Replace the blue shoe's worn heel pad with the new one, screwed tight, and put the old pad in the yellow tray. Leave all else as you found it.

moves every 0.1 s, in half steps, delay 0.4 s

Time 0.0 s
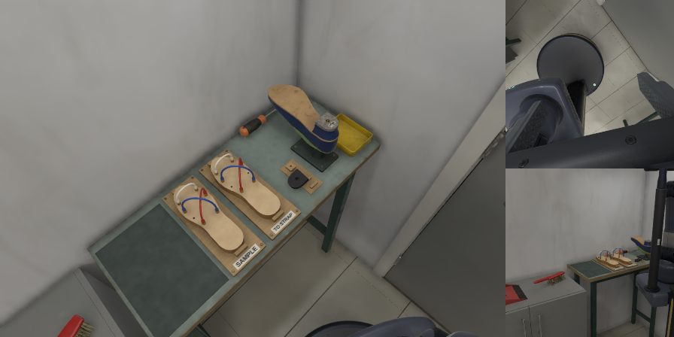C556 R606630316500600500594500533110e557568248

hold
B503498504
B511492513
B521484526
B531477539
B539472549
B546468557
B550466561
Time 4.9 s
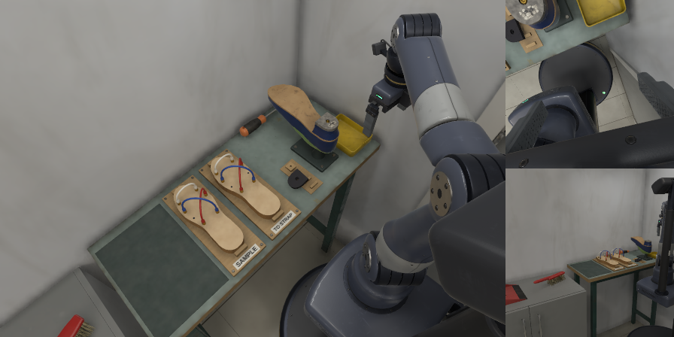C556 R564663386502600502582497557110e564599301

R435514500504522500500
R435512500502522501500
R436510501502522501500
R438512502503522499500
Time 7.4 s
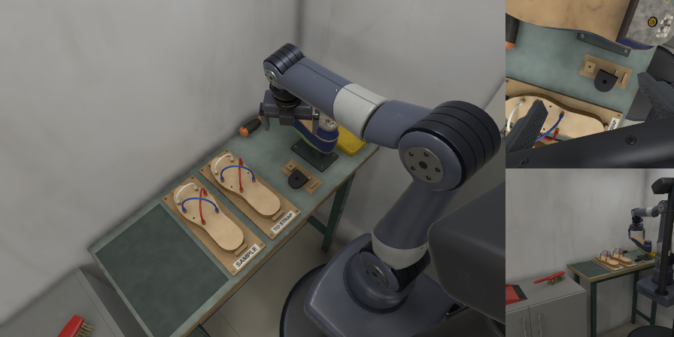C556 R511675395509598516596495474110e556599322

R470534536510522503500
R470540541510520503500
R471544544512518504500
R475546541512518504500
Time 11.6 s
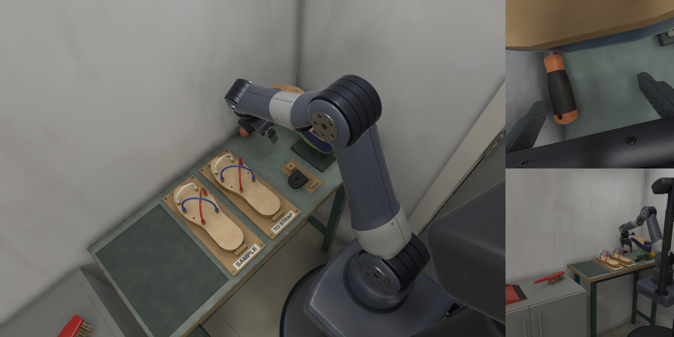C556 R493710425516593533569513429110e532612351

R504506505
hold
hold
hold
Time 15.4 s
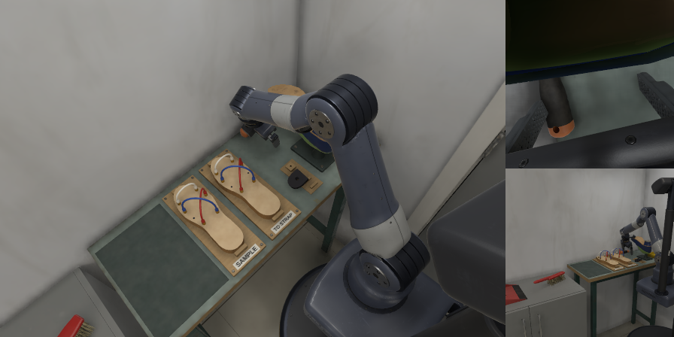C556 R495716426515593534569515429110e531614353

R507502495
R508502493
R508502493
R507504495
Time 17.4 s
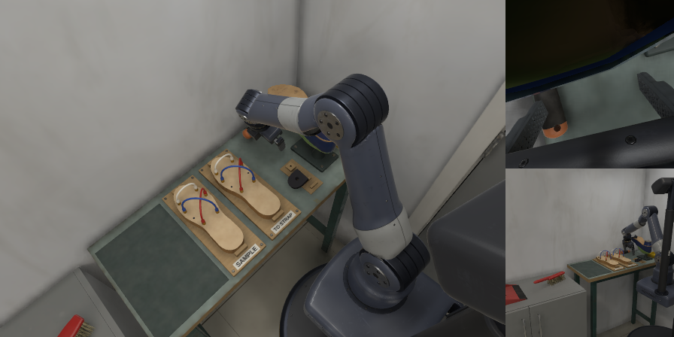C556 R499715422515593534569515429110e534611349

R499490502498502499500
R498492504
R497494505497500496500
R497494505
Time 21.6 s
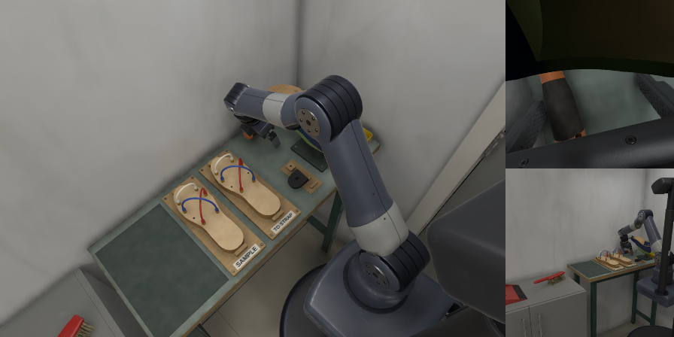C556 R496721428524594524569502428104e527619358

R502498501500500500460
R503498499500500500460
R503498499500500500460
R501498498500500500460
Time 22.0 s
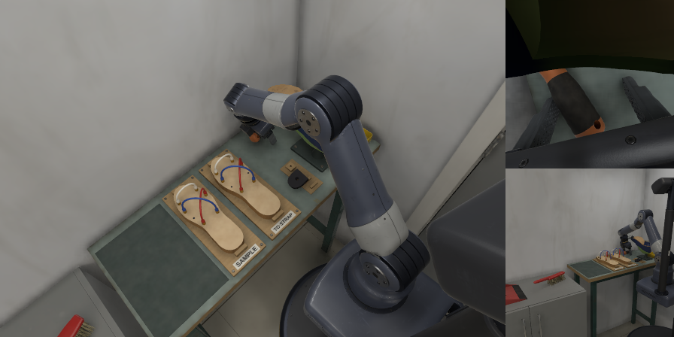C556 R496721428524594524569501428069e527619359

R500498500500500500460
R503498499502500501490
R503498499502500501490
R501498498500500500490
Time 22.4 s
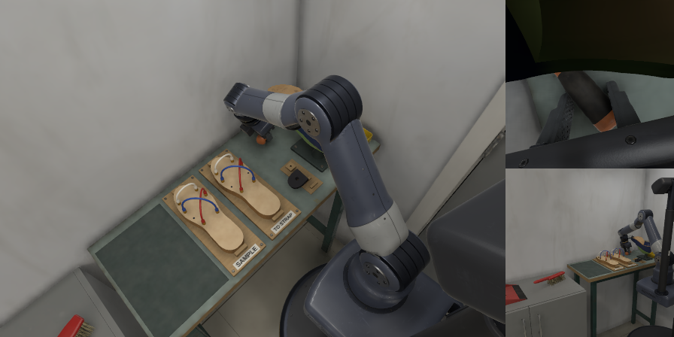C556 R496720428524594524569501428035e527619359

R500500500500500500490
hold
hold
hold
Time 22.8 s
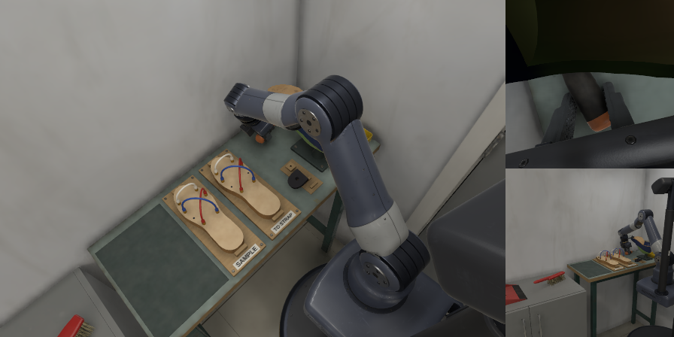C556 R496720428524594524569501428034e527619358

hold
R496486494496500503500
R489472486493498505500
R481456477488498510500
R475446469485500512500
R472442463484500514500
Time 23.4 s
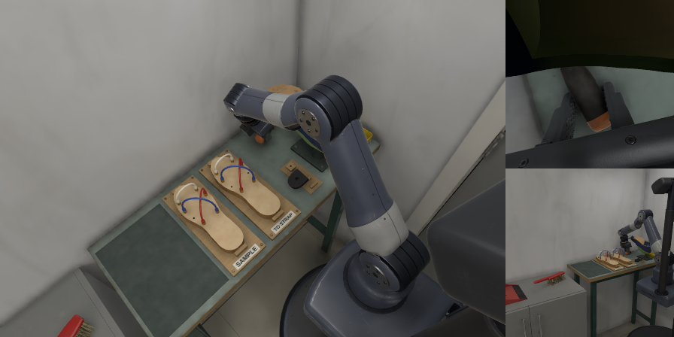C556 R495720428524594524569501428034e527619359

R469444459486500515500
R467448458486500515500
R464450461486500515500
R466454462489500512500
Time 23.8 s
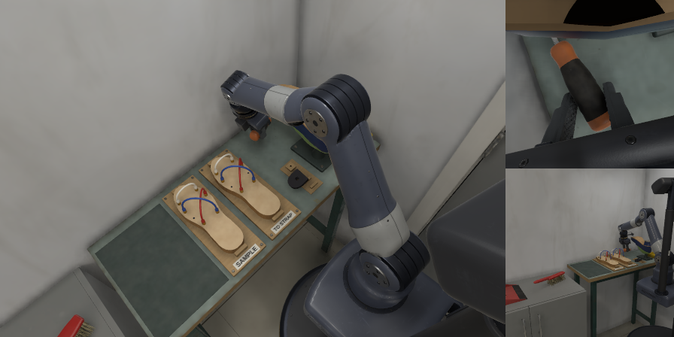C556 R490709421515598514569500428034e530615354

R465456459490498511500
R471458456492496507500
R475458453495496504500
R475458451499496502500
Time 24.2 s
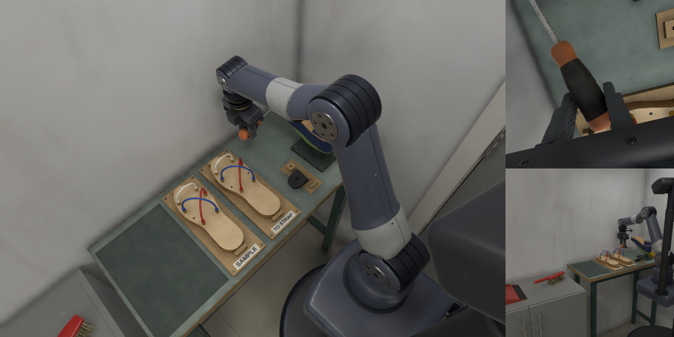C556 R482698412504600504569500428034e532612350

R476458450499494502500
R476458447500492500500
R475462449500492500500
R476468447500490500500
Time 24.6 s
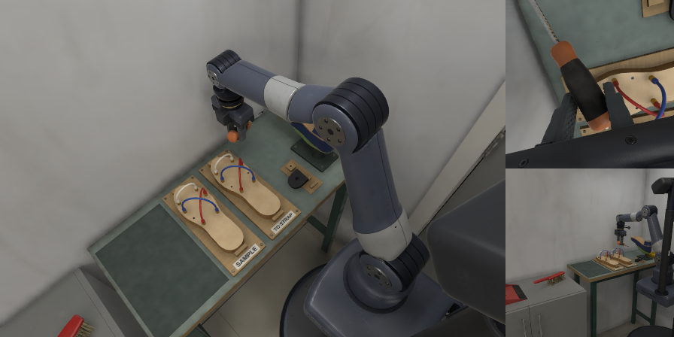C556 R476689402501600500572500430034e533609344

R479472444500486500500
R482480439503482499500
R483490437504480497500
R482494435504478497500
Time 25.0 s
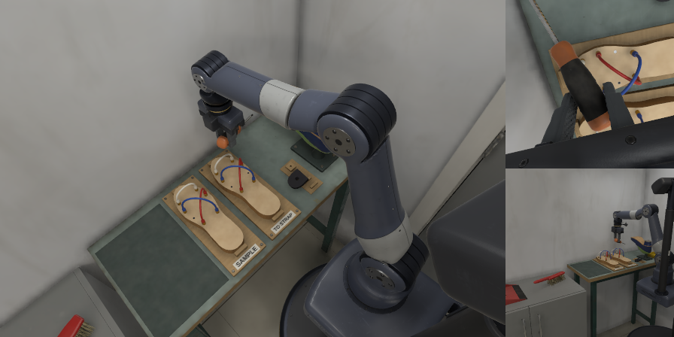C556 R470681391500600500576500435034e534606338

R482494435503478499500
R481492432503478499500
R482492430503476499500
R483494433503476499500
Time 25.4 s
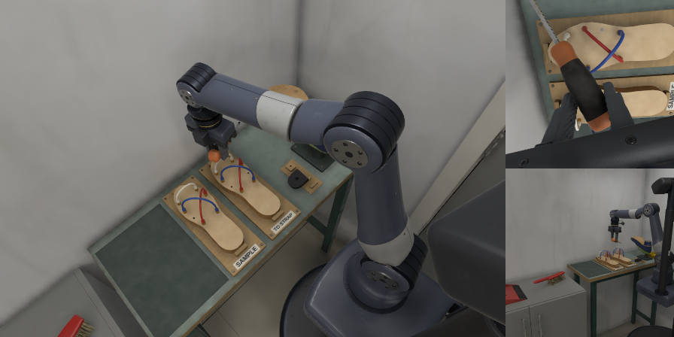C556 R465679377502600503585500447034e535604331

R484494435503478499500
R483494437504478497500
R485496438504478497500
R487502437504476500500
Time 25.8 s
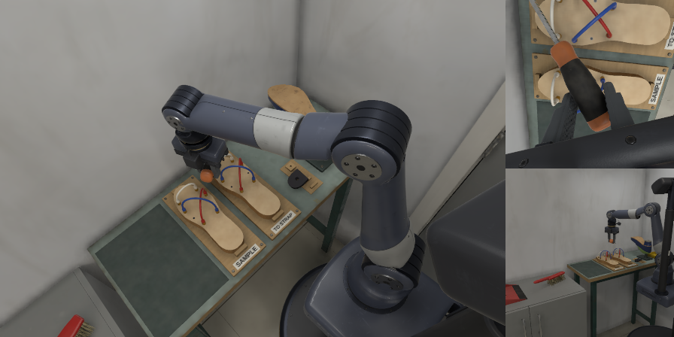C556 R461677362502600506593501463034e536603325

R489508438504476500500
R491514439506474501500
R492518442506474501500
R491522439508474502500
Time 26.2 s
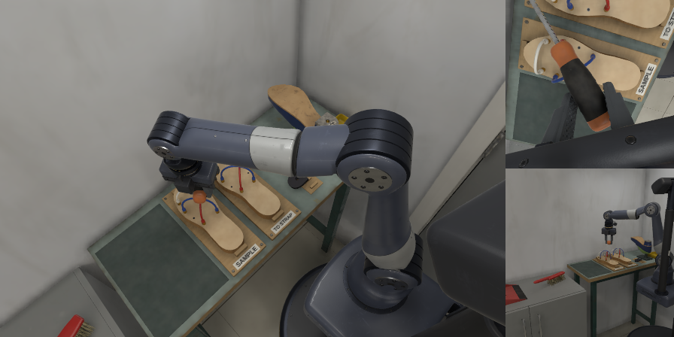C556 R458677348502600509598500480034e537602321

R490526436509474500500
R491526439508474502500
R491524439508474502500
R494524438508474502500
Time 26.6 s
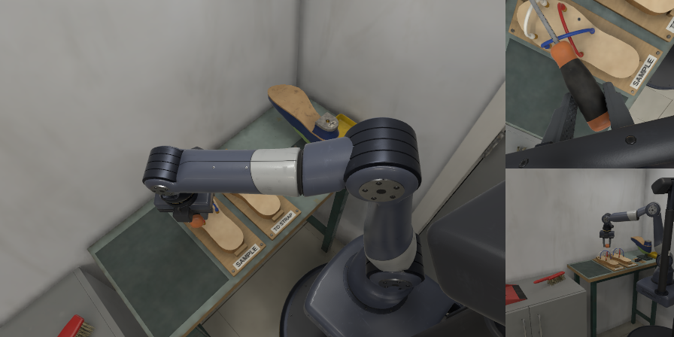C556 R455681334499599515600501499034e537602316

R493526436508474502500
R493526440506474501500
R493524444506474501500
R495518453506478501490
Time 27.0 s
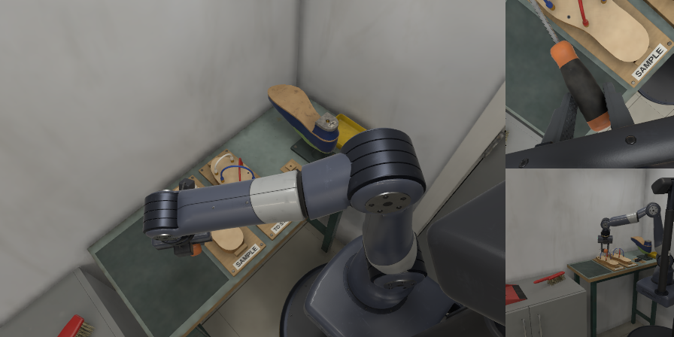C556 R453687322495598520599501517034e536602313

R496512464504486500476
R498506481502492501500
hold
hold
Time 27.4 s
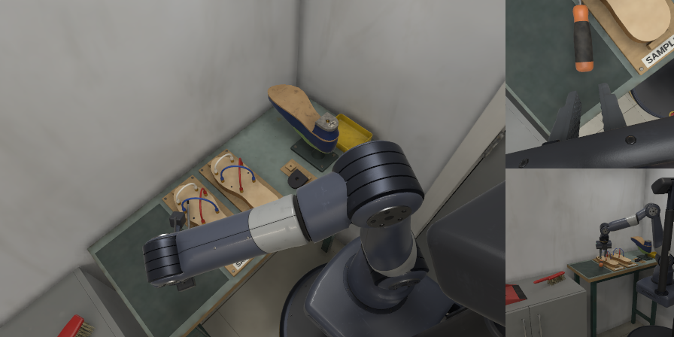C556 R451693308490596525593500537019e534603308

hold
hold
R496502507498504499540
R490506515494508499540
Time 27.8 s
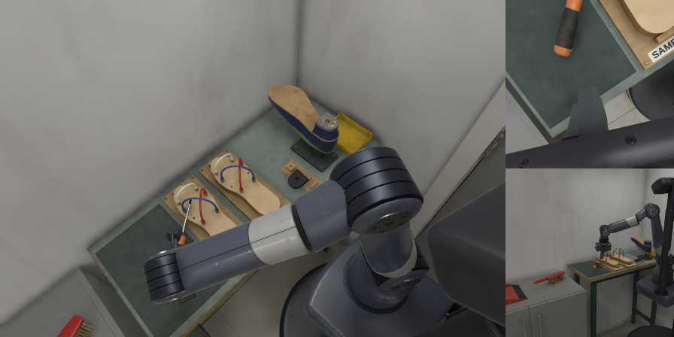C556 R451694306489596525591500541000e533603307

R485514524491514500540
R482518531489518499540
R477518531487520498540
R477516531487520498500
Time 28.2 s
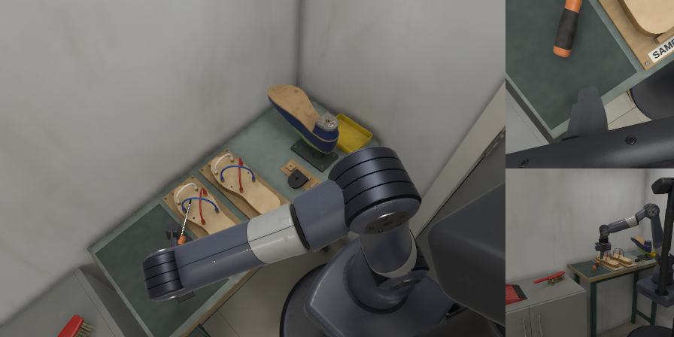C556 R450694307490597524592500538006e532604307

R479518532487520498500
R481520533487520498500
R479518532487520498500
R476518533487520498500
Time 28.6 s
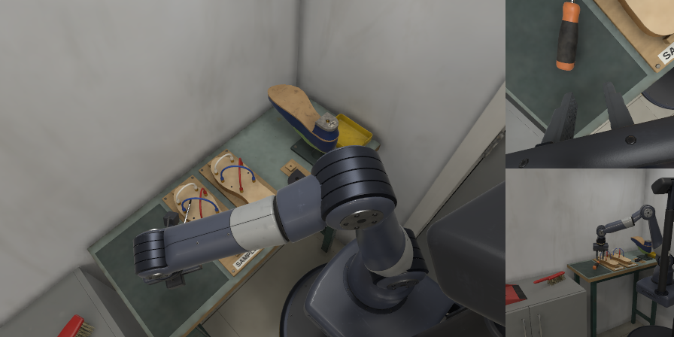C556 R445698313495599516597501524042e525606310

R477518531489518499500
R479516527489518499500
R484510523491516500500
R488508519494512499500
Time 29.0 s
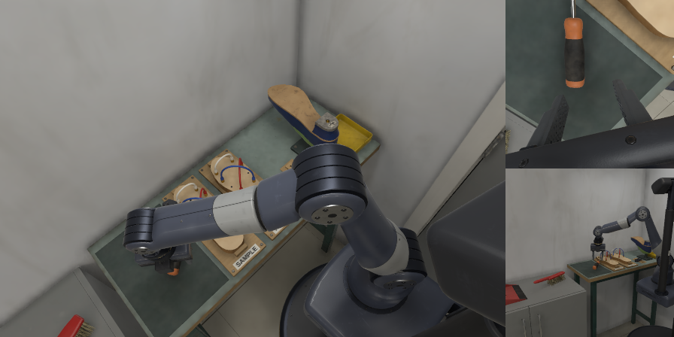C556 R439703320498600507600501509055e518610314

R495502509
hold
hold
hold
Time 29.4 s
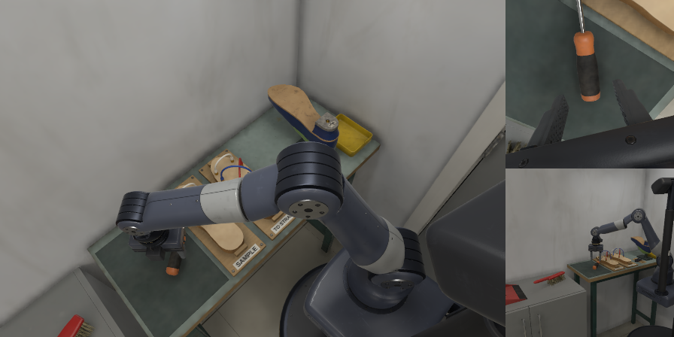C556 R435706325500600501600500497055e513614318

hold
R502500501500502500494
R502502501502504501500
R501506503504506500500
R503508504505508498500
R504508505507508499500
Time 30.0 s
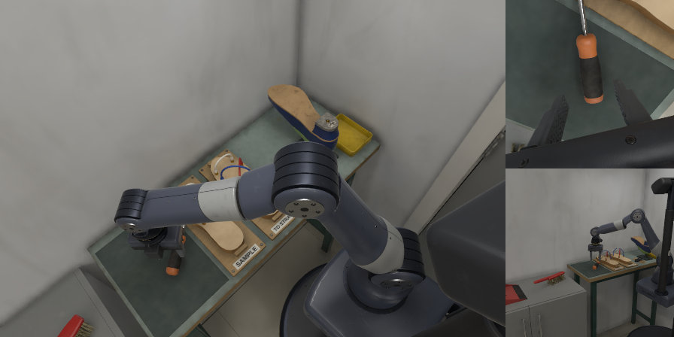C556 R435706326500600500600500496055e512614318

R504508505507508499500
R504508505507510499500
R505508503507510499500
R505510503507508499500
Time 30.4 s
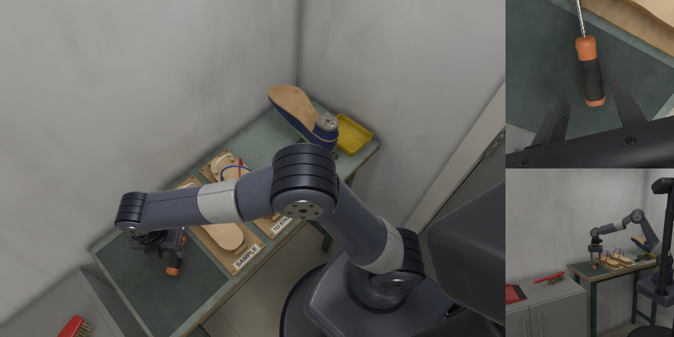C556 R435708326501600504600499491049e512614318

R504510505507508499500
R504510505504506500500
R503510504504504500500
R503510504
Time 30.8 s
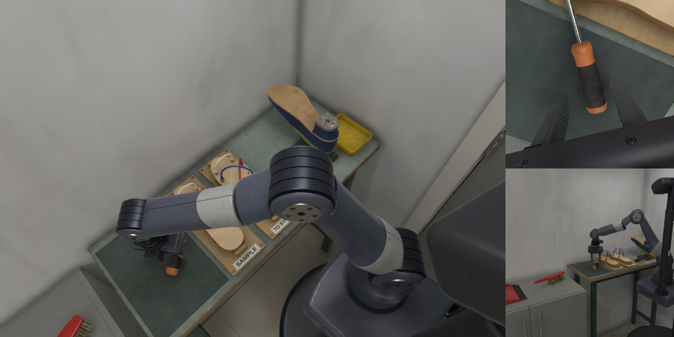C556 R436710327502600509599499484049e511615317

R502510501
R504508502500502500500
R502510501
R502510501
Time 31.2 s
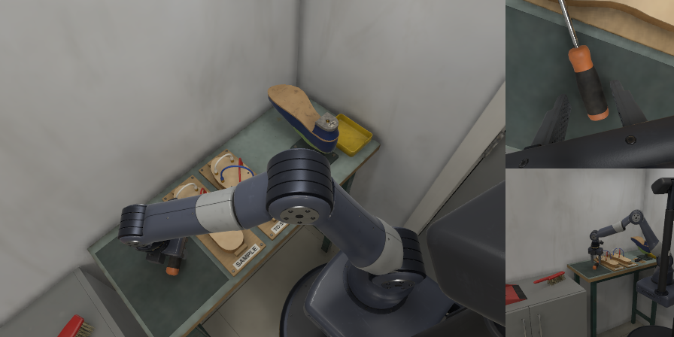C556 R436712328503599513598500480049e509616316

R502510501
R504510502
R504510502
R502510501
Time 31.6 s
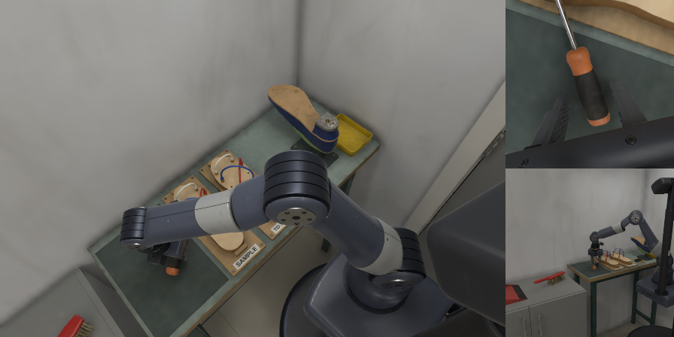C556 R436715328503599513598500479049e508616316

R502510501
R502508501
R502508501
R502510501
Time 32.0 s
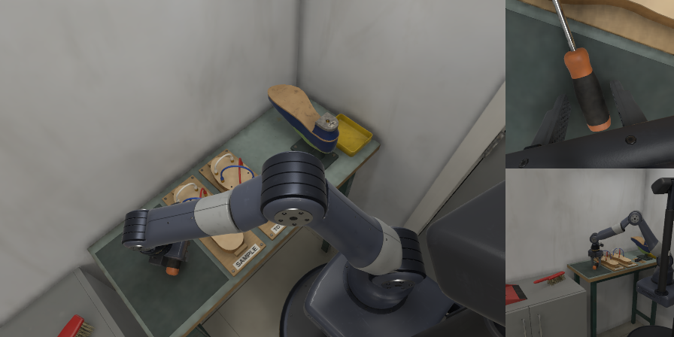C556 R436717328503599513598500479049e508617316

R502508501
R502504501
hold
hold
